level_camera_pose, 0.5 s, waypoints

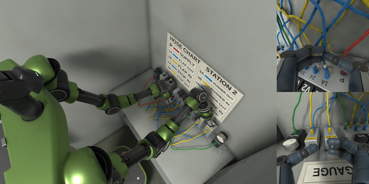R 292 1046 419, 7 100 5, -55 0 84, 18, tips 0 -18 130, 12 16 131, -12 17 131. L 118 1191 615, 35 88 -33, -25 42 87, 0, tips 0 8 129, 12 -6 131, -12 -6 131. Base. Camera 1277, -8 85 52, 100 10 0
R573762355507600505445500584018t500500500i500500500m500500500 L530798404535588467475542587000t500500500i500500500m500500500 B500500500

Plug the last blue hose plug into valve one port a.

R573762355507600505445500584017 L531798404535588467475542587000t500493496i500506496m500506497
